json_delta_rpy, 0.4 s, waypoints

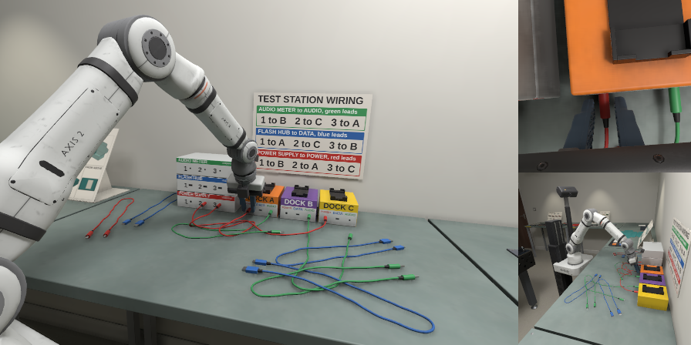R 720 -55 33, 39 8 -92, 18 -98 -1, 21. Base. Camera -42 -416 324, 90 39 -20, 40 -92 4

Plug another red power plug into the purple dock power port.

{"arm": {"position": {"x": -21.7, "y": 7.9, "z": 29.6}, "rotation": {"roll": 0.0, "pitch": 0.0, "yaw": -2.7}}, "base": {"forward": -0.2, "left": 0.0, "turn_left": 0.0}}
